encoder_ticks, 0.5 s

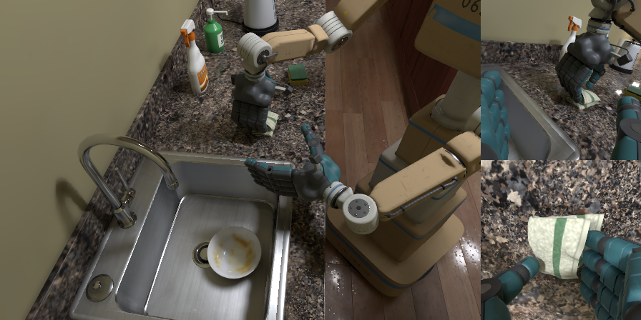R joints 24 26 85 -161 112 150, 510 -403 917, -6 -12 -99, 84 53 -12, 61, tips 0 -44 180, 43 42 183, 14 42 183, -14 42 183, -43 42 183. L joints 48 -4 25 92 -74 -6, 593 -168 990, 0 -99 -11, -97 -2 23, 156, tips 0 97 180, 43 -93 183, 14 -93 183, -14 -93 183, -43 -93 183. Torso joints 640. Camera 974 258 1650, -32 -56 -77, -81 58 -8
2324,2342,3015,219,3326,3758,61,0,-44,180,43,42,183,14,42,183,-14,42,183,-43,42,183,2594,1998,2334,3089,1206,1980,156,0,97,180,43,-93,183,14,-93,183,-14,-93,183,-43,-93,183,640

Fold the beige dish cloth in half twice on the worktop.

2335,2359,3054,247,3356,3771,63,0,-46,180,43,43,183,14,43,183,-14,43,183,-43,43,183,2593,1998,2337,3089,1206,1980,156,0,97,180,43,-93,183,14,-93,183,-14,-93,183,-43,-93,183,640
